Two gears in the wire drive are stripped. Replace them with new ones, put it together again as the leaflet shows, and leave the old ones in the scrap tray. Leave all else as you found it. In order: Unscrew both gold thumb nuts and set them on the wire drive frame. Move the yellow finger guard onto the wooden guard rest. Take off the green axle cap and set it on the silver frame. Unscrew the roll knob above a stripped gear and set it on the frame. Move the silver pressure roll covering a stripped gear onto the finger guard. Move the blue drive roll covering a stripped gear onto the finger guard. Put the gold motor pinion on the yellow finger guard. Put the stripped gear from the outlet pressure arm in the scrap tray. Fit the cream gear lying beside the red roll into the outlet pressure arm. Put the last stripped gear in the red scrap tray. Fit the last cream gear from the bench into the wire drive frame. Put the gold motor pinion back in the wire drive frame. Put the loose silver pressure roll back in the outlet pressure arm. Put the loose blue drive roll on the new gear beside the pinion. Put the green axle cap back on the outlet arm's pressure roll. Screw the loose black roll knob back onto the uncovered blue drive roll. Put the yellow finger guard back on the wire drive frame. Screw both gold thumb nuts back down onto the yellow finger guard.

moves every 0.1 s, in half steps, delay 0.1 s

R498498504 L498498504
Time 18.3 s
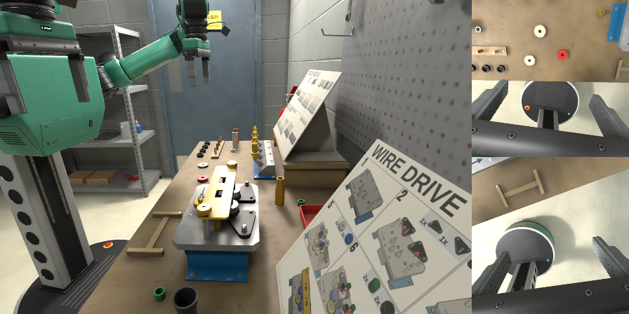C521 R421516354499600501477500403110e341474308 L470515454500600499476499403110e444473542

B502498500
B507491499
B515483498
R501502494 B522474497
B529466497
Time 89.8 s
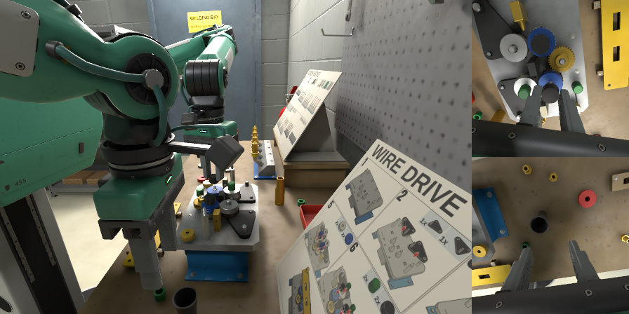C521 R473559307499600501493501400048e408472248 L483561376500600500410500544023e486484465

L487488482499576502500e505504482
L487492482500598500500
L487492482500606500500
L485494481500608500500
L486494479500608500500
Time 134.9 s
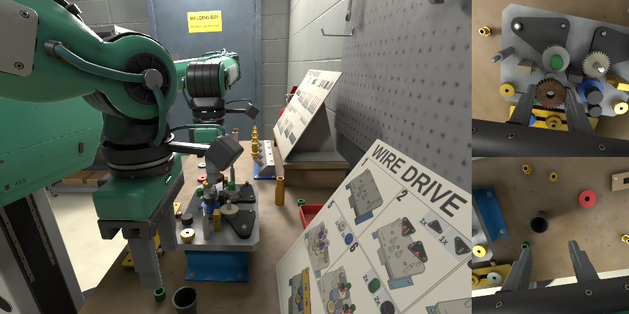C521 R473559307499600501493501400048e408472248 L484561377500600499492499400038e490503469

L587492484
L599500483
L601508483
L601514483
L601516483
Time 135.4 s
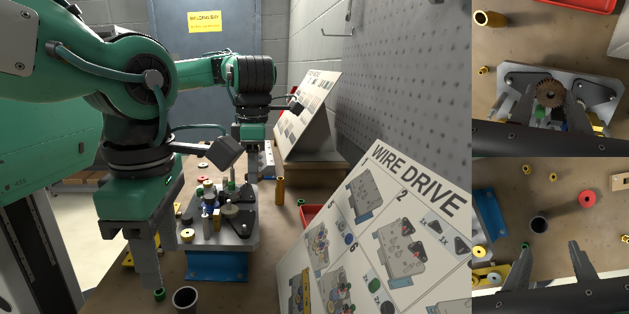C521 R473559307499600501493501400048e408472248 L509561372499600500492499400038e491503464

L601516483
L601518483
L601518483
L599524483
L594534483
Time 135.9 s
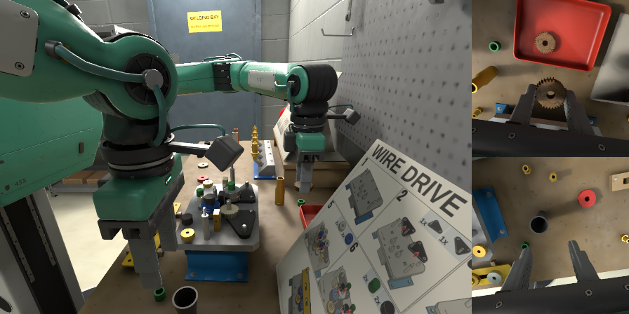C521 R473559307499600501493501400048e408472248 L536566368499600499492499400038e493508451

L583550484
L570562487
L549562492
L529554497
L512538499
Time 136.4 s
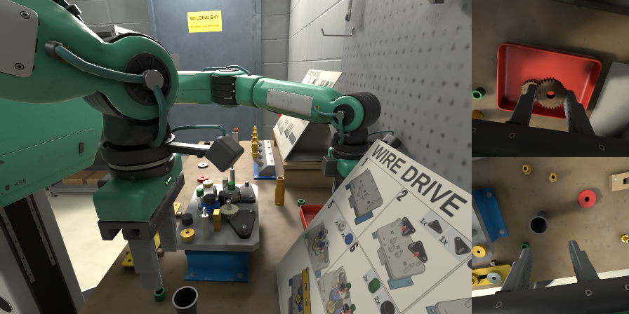C521 R473559307499600501493501400048e408472248 L555580364499600499492499400038e493516434

L502524501
hold
L496502503
hold
hold
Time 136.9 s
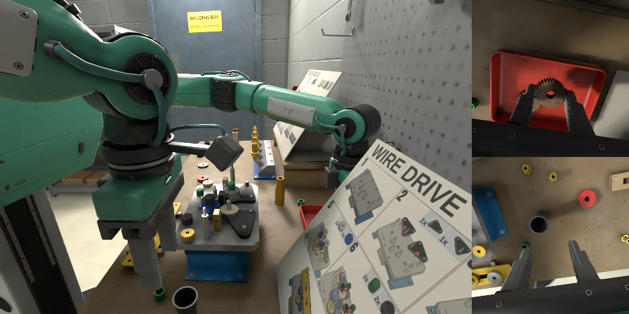C521 R473559307499600501493501400048e408472248 L555584364500600499492499400038e492519432

L497512501
L496526503
L495538504
L495538504
L496530503
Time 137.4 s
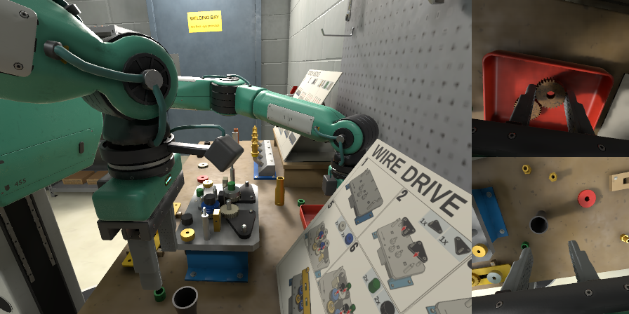C521 R473559307499600501493501400048e408472248 L555590364500600499492499400038e492521431

L497518501
L497506501
L497502501500502500510
hold
L497500501500500500500
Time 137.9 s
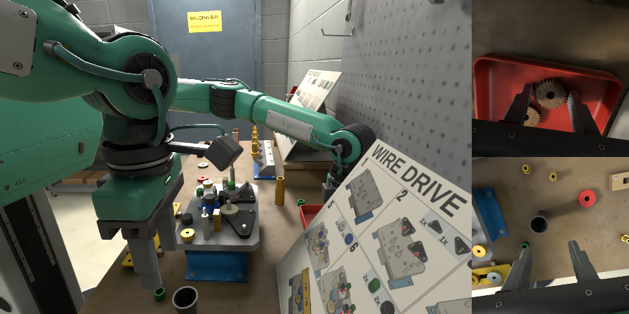C521 R472559307499600501493501400048e408472248 L555594364500600499492499400048e492524431

hold
hold
L498482504
L498464504
L495440506
L486426513500500500508
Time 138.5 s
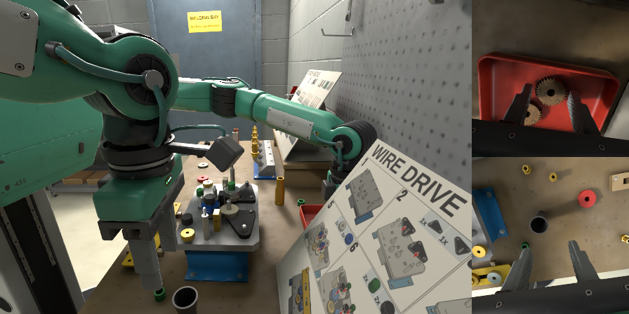C521 R473559307499600501493501400048e408472248 L555591364500600500492499400048e492522432

L475412530e506448548
L464412544
L452428563
L442450573
L434472580
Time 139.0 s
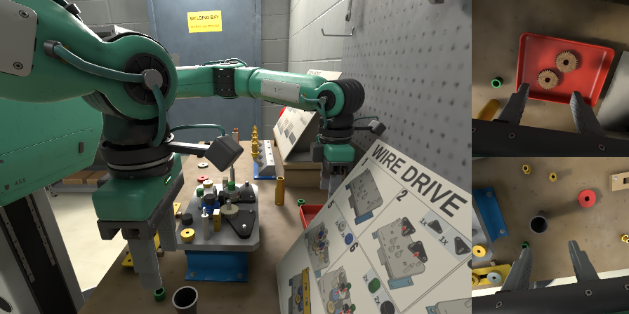C521 R472559307499600501493501400048e408472248 L546570375500600499492500400056e493509454

L429490585
L427498588
L428500587
L428500587
L427500588
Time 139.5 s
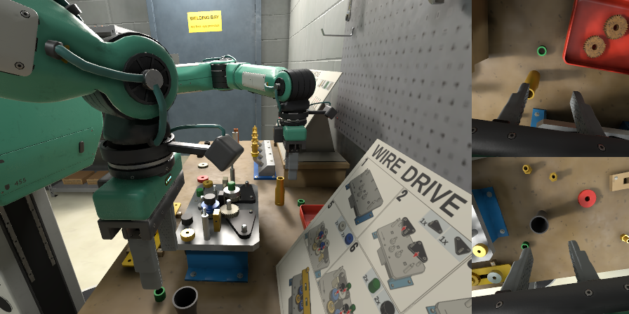C521 R473559307499600501493501400048e408472248 L530568394501600499492499400056e488508477

L428500587
L428500587e452500588
L428500587e445500589
L428500587e440502586
L425500588e434508583
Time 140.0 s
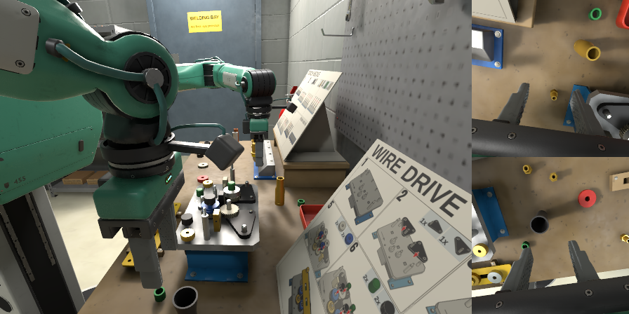C521 R473559307499600501493501400048e408472248 L511568417501600499492499400056e475508502

Re504504502 L428498587e427504579
L429500585
L427500584
L426498586
L427498588
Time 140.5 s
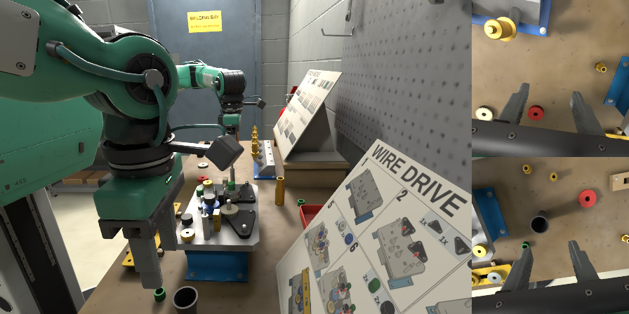C521 R473559307499600501493501400048e408472248 L493568439500600499492499400056e455510523

L428498587
L429500585
L427510584
L431524581
L439550570e391514527
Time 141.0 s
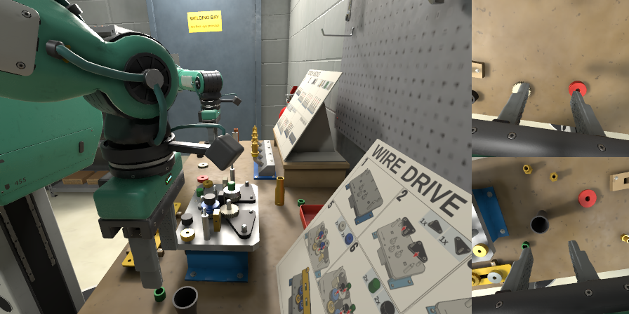C521 R473559307499600501493501400048e408472248 L474569461500600499492499400056e424513539

L451572556e413510516
L465576541e444506507
L476566528
L485550515
L493532505
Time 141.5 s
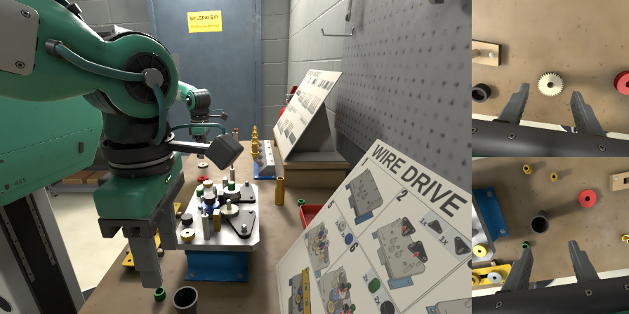C521 R473559307499600501493501400048e408472248 L463585474500600499492499400056e404515544

L498514499
L499504497
hold
L498498499
hold
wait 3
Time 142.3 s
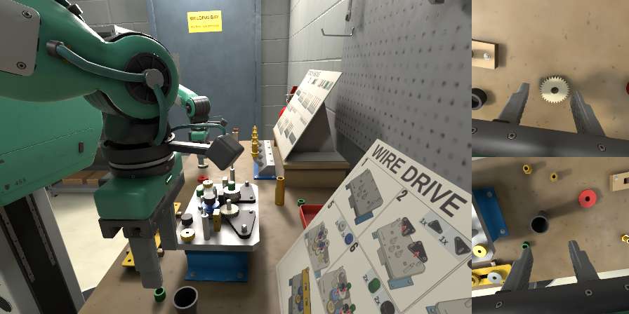C521 R473559307499600501493501400048e408472248 L462590475500600499492499400056e404515544

L497498496
hold
L497498496
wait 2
L496508495
L493518492
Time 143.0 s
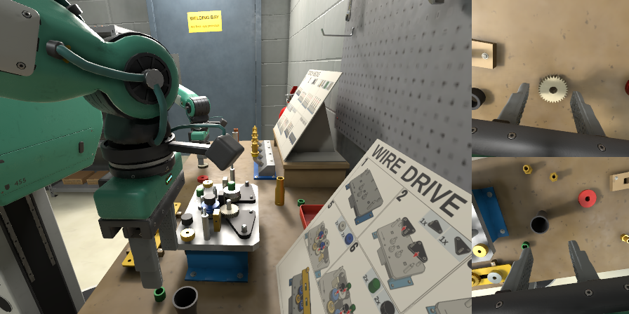C521 R473559307499600501493501400048e408472248 L462590474500600499492499400056e404515544

L495522493
L497518496
L498508499
hold
hold
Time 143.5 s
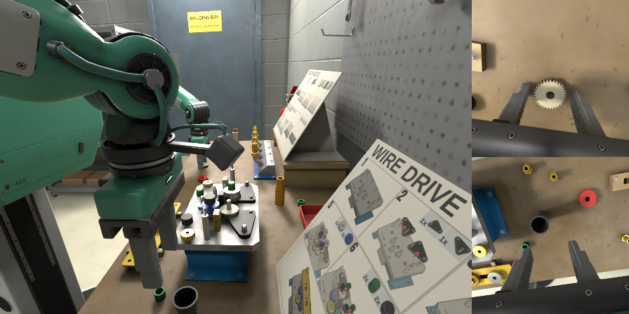C521 R473559307499600501493501400048e408472248 L462594473500600499492499400056e407514543

L498498499500500500460
L498498499500500500460
L498498499500500500460
L496498498500500500490
L498498499500500500490
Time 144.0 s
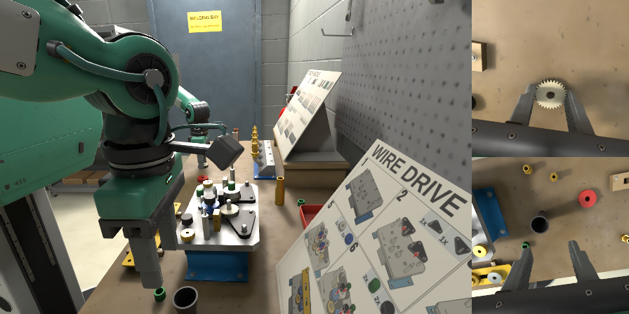C521 R473559307499600501493501400048e408472248 L462594473500600499492499400038e407514543

L498498499500500500490
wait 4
L499482497
L499464493
L501436480
L506414467
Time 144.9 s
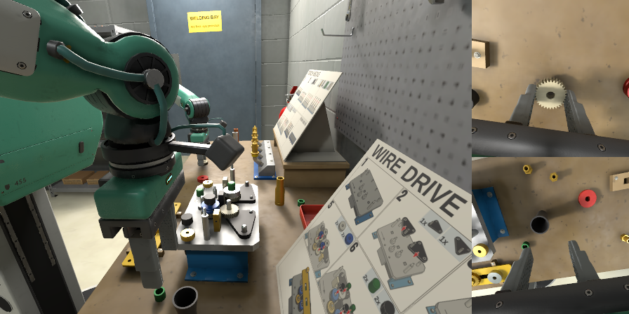C521 R473559307499600501493501400048e408472248 L462590472500600499492499400038e406514544

L508402454
L511406445
L514426426
L518450408
L521472394500500500500
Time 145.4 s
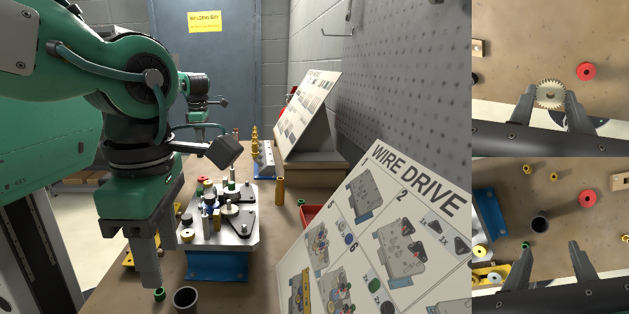C521 R472559307499600501493501400048e408472248 L465568458500600500492500400038e419514541

L521486389e638478434
L519490388e633476425
L521490389e624474418
L519492390e614478406
L520492391
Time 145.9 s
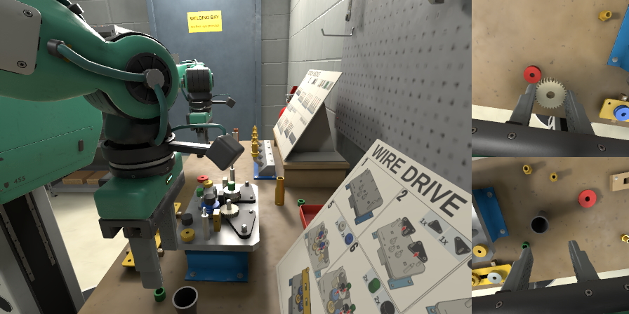C521 R473559307499600501493501400048e408472248 L471565430499600500492500400038e454509523

L520490391
L520490391
L520492391
L520492391e563484391
L520490391
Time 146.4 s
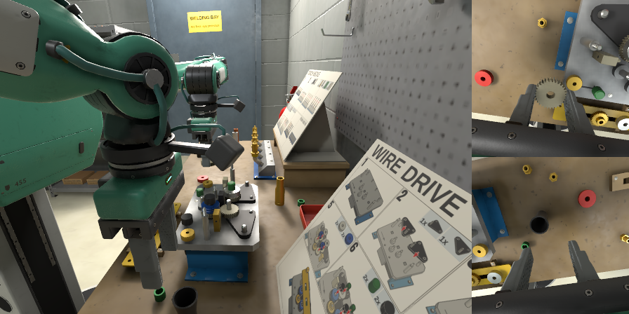C521 R473559307499600501493501400048e408472248 L478563399499600500492500400038e481504491

L520492396
L517498407
L514502426
L509508453
L505512478
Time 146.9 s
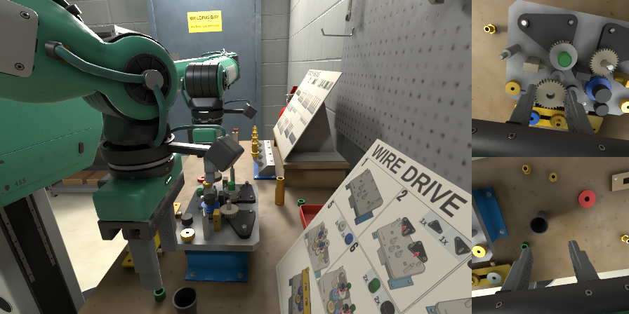C521 R473559307499600501493501400048e408472248 L483563378499600500492500400038e489503471

L501510494
hold
hold
L497500501
hold
hold
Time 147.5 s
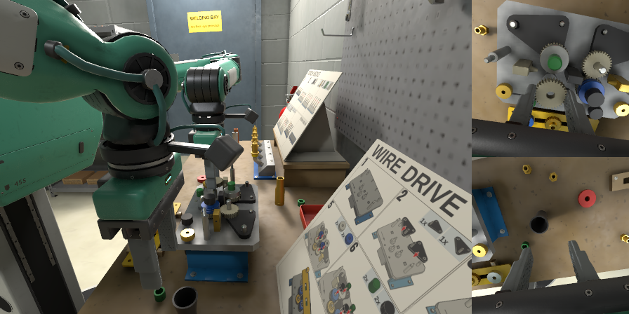C521 R473559307499600501493501400048e408472248 L483565376499600500492499400038e490504468

L499498502
hold
L498498504
L498498504
L498498504
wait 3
L499504502
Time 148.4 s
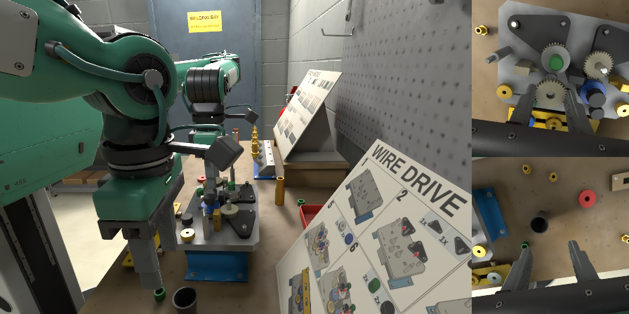C521 R473559307499600501493501400048e408472248 L483565377499600500492500400038e490504468

L499510502
L499518502
L497526501
L497530501
L498530499499500497500
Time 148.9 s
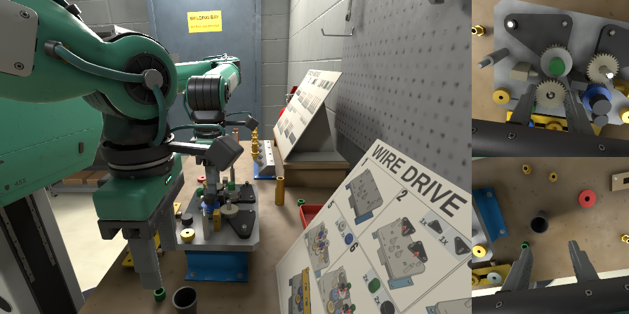C521 R473559307499600501493501400048e408472248 L483570377499600500492500400038e490506468

L497524501
L499514502
L499506502
hold
hold
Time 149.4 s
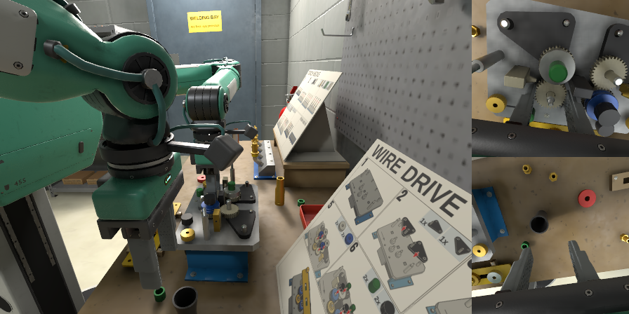C521 R472559307499600501493501400048e408472248 L483574377500600499492499400038e490509468

L499502502500500500510
hold
hold
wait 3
L497496501
L498480499
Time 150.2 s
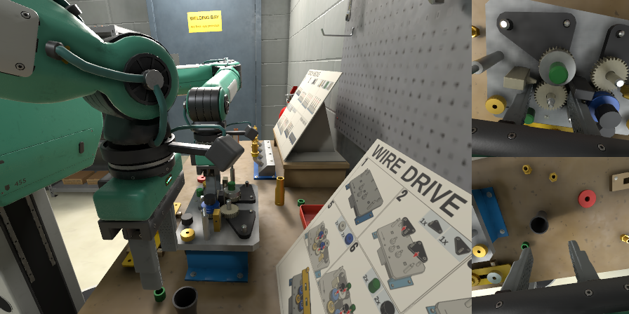C521 R473559307499600501493501400048e408472248 L483574377500600499492499400048e490509468

L496464500500498500500e499478497
L483456498500488500500e499470497
L465460498500474500479
L441474492500442500500
L424494490500410500500
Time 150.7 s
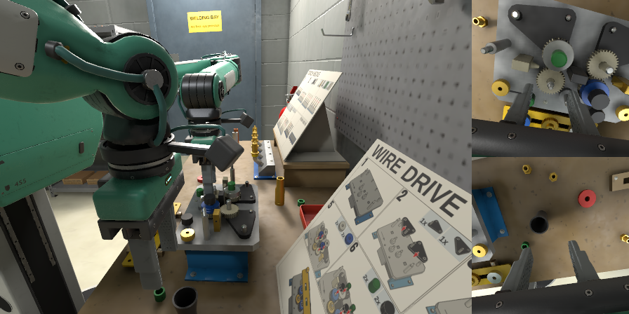C521 R473559307499600501493501400048e408472248 L480566376500600499501499400036e490504468

L417514491499392502500
L419528492499388502500e507506465
L423540492500390500500e509512462
L426546491500390500500e508522454
L429550493498404499500e507532456
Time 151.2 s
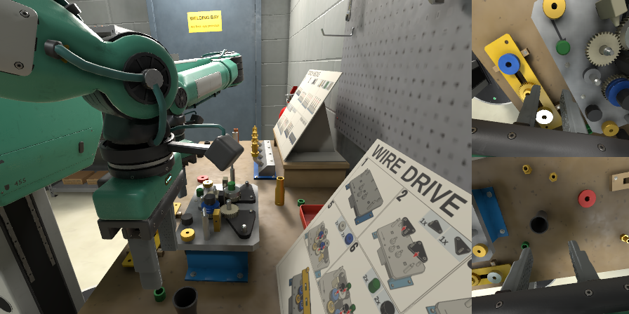C521 R473559307499600501493501400048e408472248 L460571373500600500580500440027e492504459

L438550493498424499500e507534461
L457546496499454502500
L479536498499480502500
L495522502
L499508502
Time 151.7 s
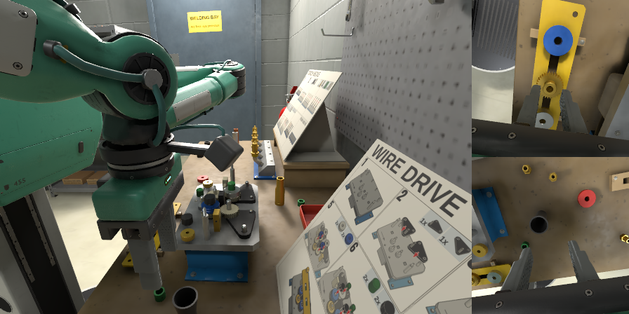C521 R472559307499600501493501400048e408472248 L447583372499600500600501492027e493512450

L499502502
hold
hold
L499506502
L499514502
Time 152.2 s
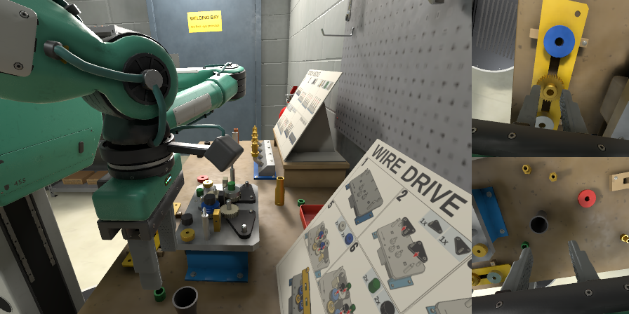C521 R472559307499600501493501400048e408472248 L447584372499600499600501492027e493513450

L499516502
L499512502
L497506501
hold
hold
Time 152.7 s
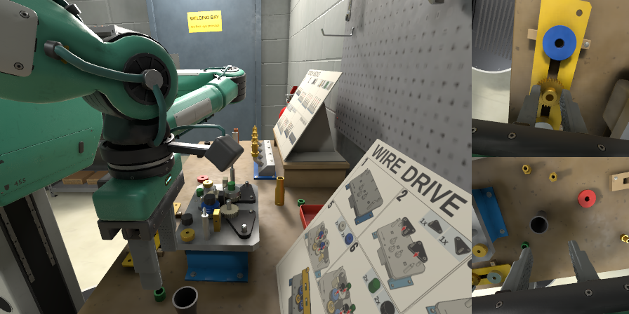C521 R473559307499600501493501400048e408472248 L447588372499600499600501492027e493515450

L499498502500500500473
hold
hold
hold
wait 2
L501486503
